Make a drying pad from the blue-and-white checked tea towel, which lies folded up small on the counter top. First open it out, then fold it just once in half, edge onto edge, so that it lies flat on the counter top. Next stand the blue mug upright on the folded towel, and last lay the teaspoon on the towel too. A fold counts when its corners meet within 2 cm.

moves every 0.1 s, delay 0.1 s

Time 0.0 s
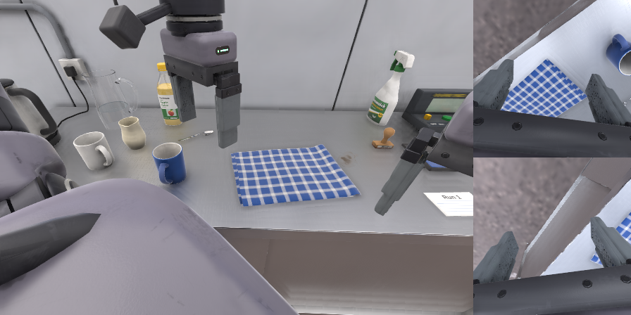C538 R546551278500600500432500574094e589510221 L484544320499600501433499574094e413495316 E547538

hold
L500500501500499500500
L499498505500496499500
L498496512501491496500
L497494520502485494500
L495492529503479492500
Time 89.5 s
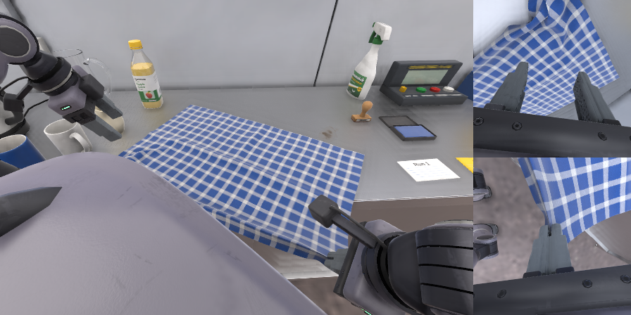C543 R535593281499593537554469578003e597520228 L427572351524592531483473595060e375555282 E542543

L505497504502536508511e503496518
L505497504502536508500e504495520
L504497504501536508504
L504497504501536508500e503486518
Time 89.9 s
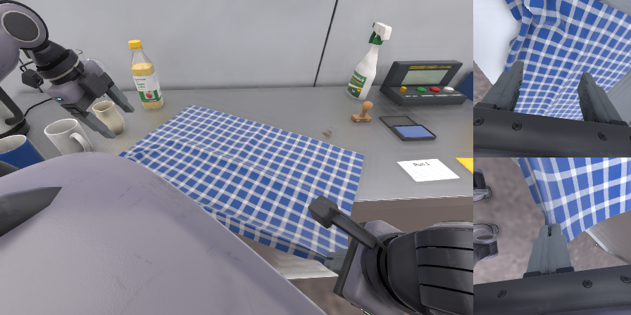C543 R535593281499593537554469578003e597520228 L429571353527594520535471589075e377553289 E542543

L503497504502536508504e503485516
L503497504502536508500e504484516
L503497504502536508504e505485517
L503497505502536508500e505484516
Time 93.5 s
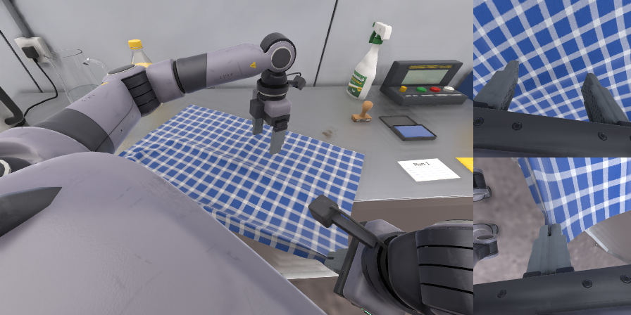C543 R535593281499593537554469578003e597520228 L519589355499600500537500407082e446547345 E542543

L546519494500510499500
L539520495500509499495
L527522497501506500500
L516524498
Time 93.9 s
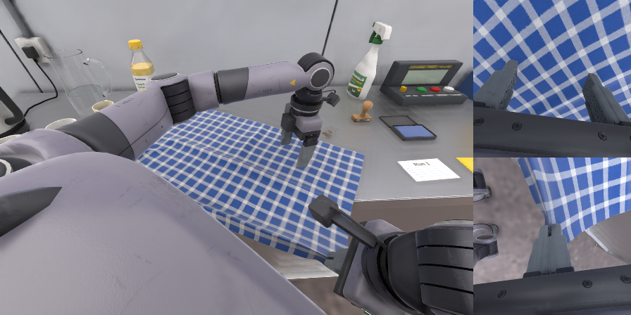C543 R535593281499593537554469578003e597520228 L537597352500600499524499403085e465550342 E542543

L506522500500500499505
L501518500500500499500
L500510501
hold
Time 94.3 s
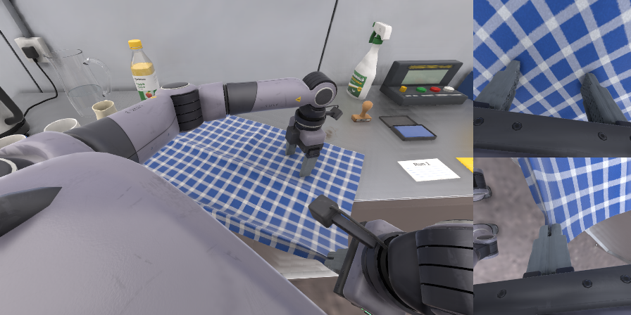C543 R535593281499593537554469578003e597520228 L540605352500600500523500403080e469554341 E542543

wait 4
L499502500
L499503500499500500500
hold
hold
R503502504 L500505504500499501500
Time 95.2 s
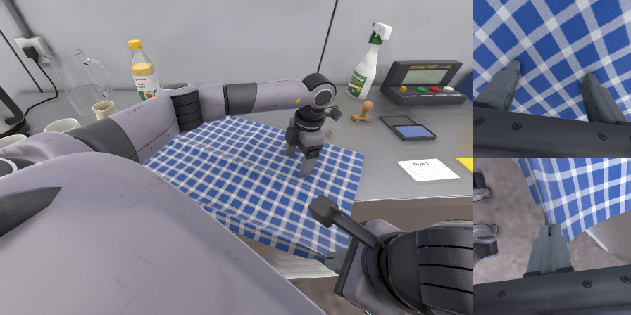C543 R536593281499593537554469578003e597520228 L540606352500600500523500403080e469554341 E542543

R507505508500499500500 L502506508
R512506512500498499500 L504507513499498501500
R516507516500497498500 L505507518499497501500
R520508520500496496500 L506507523499495500500
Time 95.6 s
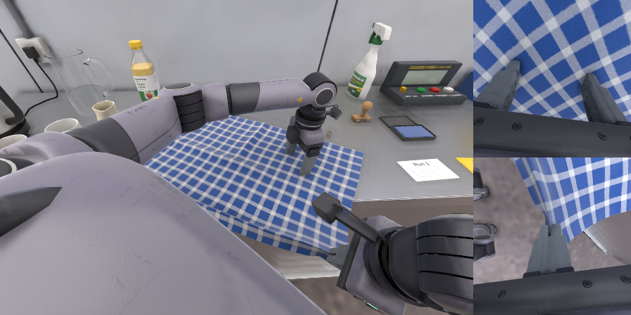C543 R538594284499593537553469579003e598521228 L541606355500600501525501403080e471554341 E542543

R524509524500495495500 L507507526499494500500
R527509527500495495500 L508507529499493500500
R529510529500494495500e499504503 L508507530500493499500
R530510530499493495500 L509508531501492497500
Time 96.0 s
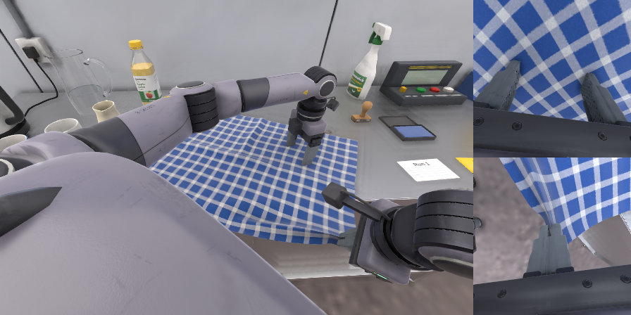C543 R548598293502593537546466582003e599524228 L545605365500600501532501405080e478552338 E542543

R529509531499493494500 L509507532502492494500
R529506531499493494500 L509507533503491492500
R527503532500492495500 L509508532504491492500
R524501529500493496500 L507508528504492493500
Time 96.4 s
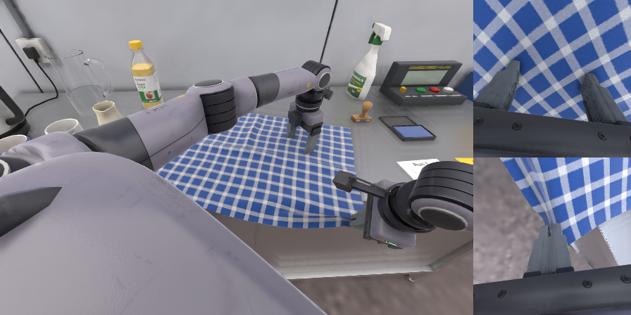C543 R560601306506593536534464587003e598527231 L549605378507600504543501410080e487550334 E542543

R519500523499494497500 L504508521503494494500e524496483
R511500514 L500509513e516498488
R503500505500499499500
L499509503500499499500
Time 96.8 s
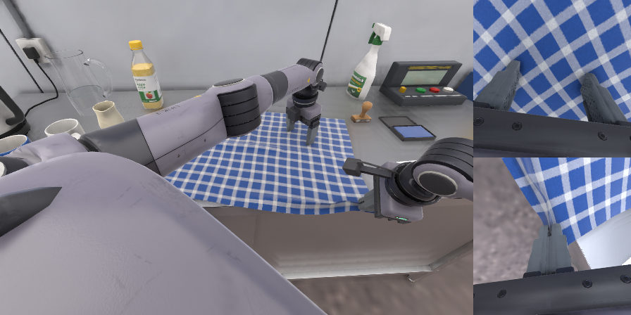C543 R568601315507593536525463590003e596529234 L551605387514599509551501414080e496547328 E542543

R501500501
hold
hold
R501502502
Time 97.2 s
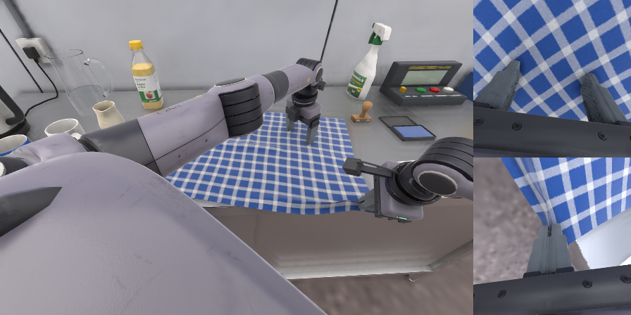C543 R568601315508593537525463589003e596529234 L551605387515598510552501414080e496547328 E542543

R501502503
hold
hold
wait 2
R506500508501498498500 L499510502e496505504
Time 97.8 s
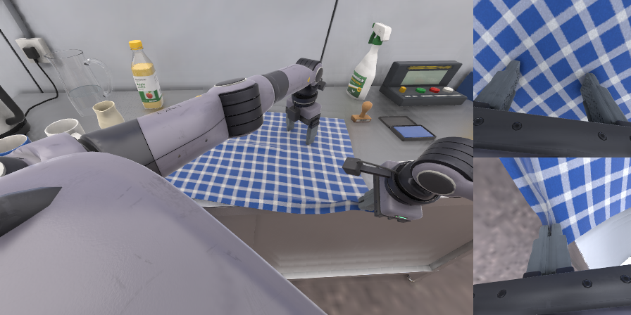C543 R568601316508593537525463589003e596530234 L551605387515598510552501414080e496547328 E542543

R511500514502496497500 L499510503500499499500e491507507
R508501511502497497500 Le492506506
R503501505
R501501502500500500500
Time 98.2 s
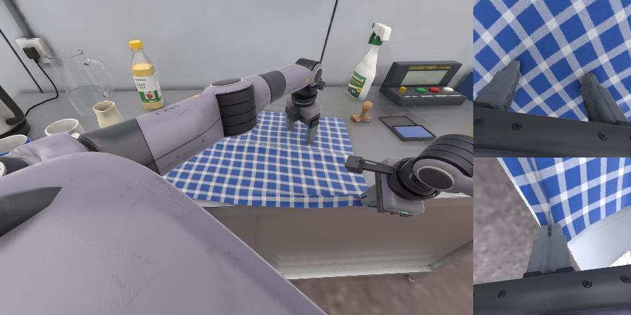C543 R571601319509592539521460589003e595530235 L551605388515598510552501415080e494548329 E542543

hold
R500501501
hold
hold
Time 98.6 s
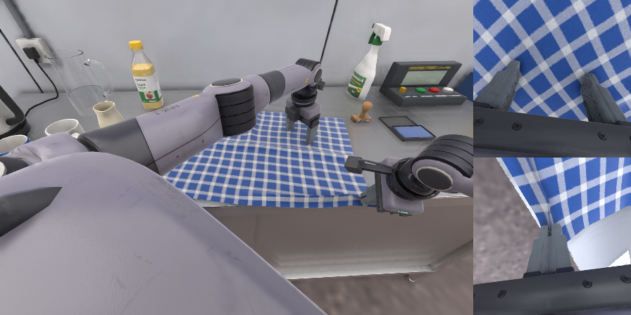C543 R571602319509592539521460589003e595530235 L551605388516598510552501415080e494548329 E542543

hold
L500510504502499497500
L500510505504499494500
R500501502 L498510505505499492500
R502501504500499500500 L498510508506498491500
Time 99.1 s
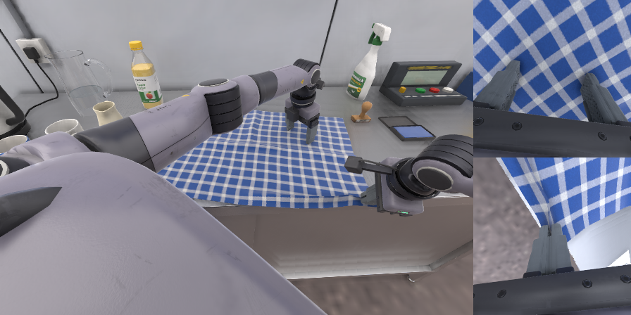C543 R571601319509592539521460589003e595530235 L552605388520597513553501415080e486550335 E542543

R505501507501498499500 L498510513507496490500
R510501514502496497500 L498510517507494490500
R516502521503495495500 L498510519506493492500
R520502527504494494500 L498511521505492494500
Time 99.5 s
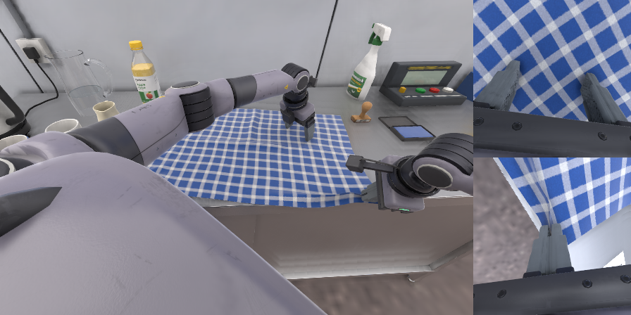C543 R573601322510591541517458589003e595531236 L552604392533592523557500418080e473553340 E542543

R521501530504493494500 L497511523505491495500
R521500532504492493500 L495511523505490495500
R521501532505491492500 L494511523504489496500
R520501533505491492500 L493511522504489497500
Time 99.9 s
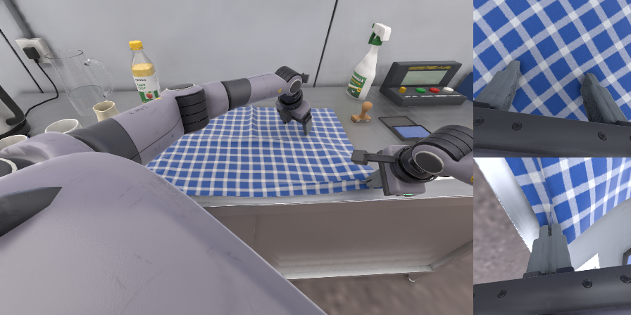C543 R581601333513587547504452588003e591535240 L551604400538586534566500425080e471554341 E542543

R518501532505492492500 L493511520503489497500
R516501531504493493500 L492512519503490498500
R515500529504493493500 L492512517502491499500
R512501525503494494500 L493512514501492500500
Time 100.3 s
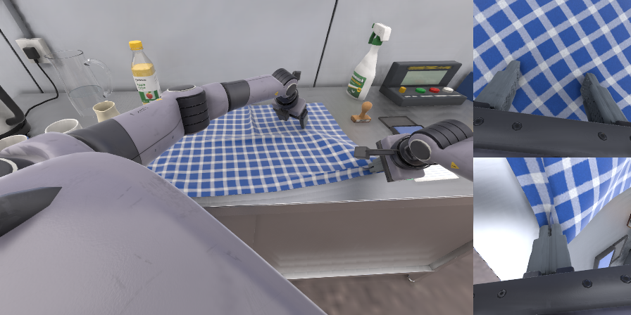C543 R589601346517582554488447584003e585541246 L550604408538581545576500436080e472555340 E542543

R509501520503495495500 L493512511500493501500
R505501513 L494512507
L495512504499498501500
R501501502500500499500
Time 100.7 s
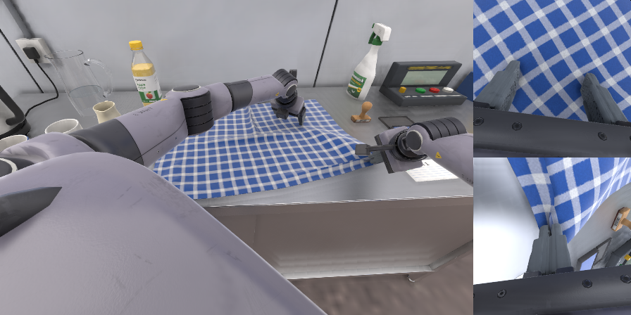C543 R593601354518579559479445581003e576546251 L549603412535580549582500442080e474555340 E542543

R501502501
hold
hold
hold
hold
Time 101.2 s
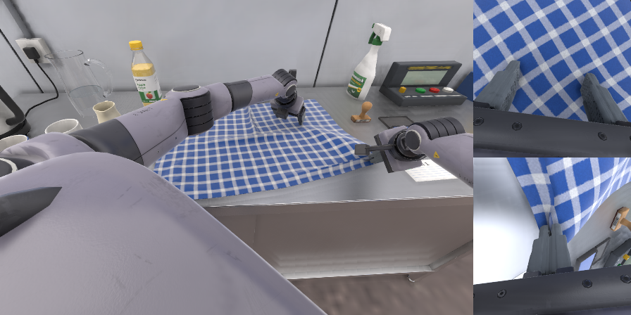C543 R593601354519579559479445581003e576546251 L548603412535580550582500442080e474555340 E542543

R500500502500500500527
R500496501500500500533 L496510501
R498485495 L494497497
R496474488500501501535 L491482494498499501495
R490469482500503503500 L486465493498497500500
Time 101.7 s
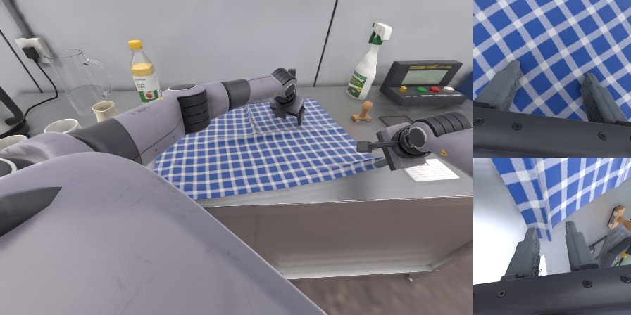C543 R592597352519579559479445581040e578544249 L546602411534581549582501443080e472554339 E542543

R485472480499506505500 L480457493497494499486
R482480483499510508500 L471460497494490498500
R481487487499513511500 L465464501492486497475
R481490488499514512500 L461465502491484497500
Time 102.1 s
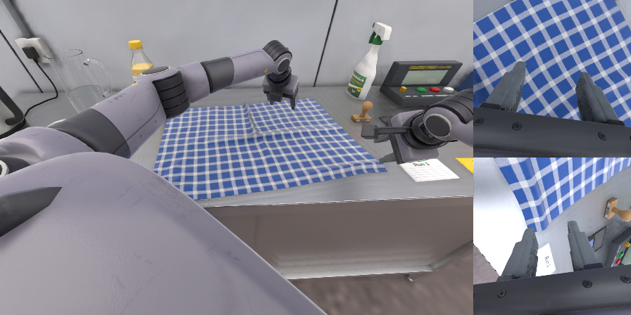C543 R586587345518580557493444582040e587532243 L537586409530583548588496452055e461548343 E542543

R480490487499514512500 L460466502491484497493
R478490486499515512500e500485496 L458470503491483497500
R478490487499515511500 L459476503492483498496
R478491487499514511500 L458482503493483498500
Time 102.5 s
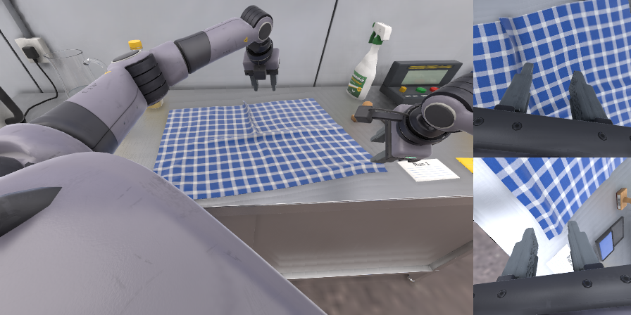C543 R577582339515584552520446582040e587527241 L520572410523587543596487476044e451541345 E542543

R478491486500515512500 L458486503494483497496
R478490487500515512500 L460490503494484497500
R477490487499514512500 L466492502495486498500
R477491488499514512500 L480496501497492499500
